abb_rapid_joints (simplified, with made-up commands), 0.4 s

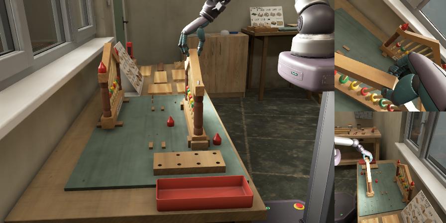R joints 98 56 91 121 104 -40 -154, 452 -162 317, 0 -1 -100, 100 4 0, 25, tips 15 25 124, 20 65 125, 4 65 125, -12 65 122, -27 61 109. Torso joints 731. Base. Camera 583 988 510, -2 -94 -35, -100 3 -3
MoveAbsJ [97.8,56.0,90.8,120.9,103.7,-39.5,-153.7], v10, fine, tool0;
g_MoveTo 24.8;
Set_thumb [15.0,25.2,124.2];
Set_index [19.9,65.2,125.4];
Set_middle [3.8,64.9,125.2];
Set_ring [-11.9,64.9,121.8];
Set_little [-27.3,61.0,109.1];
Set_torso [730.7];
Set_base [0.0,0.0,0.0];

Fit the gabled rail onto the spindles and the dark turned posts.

MoveAbsJ [97.7,56.0,90.5,121.1,103.5,-39.4,-153.5], v10, fine, tool0;
g_MoveTo 46.5;
Set_thumb [15.2,13.1,124.4];
Set_index [19.9,79.8,125.6];
Set_middle [3.8,78.8,125.4];
Set_ring [-11.9,75.9,121.7];
Set_little [-27.3,77.2,109.6];
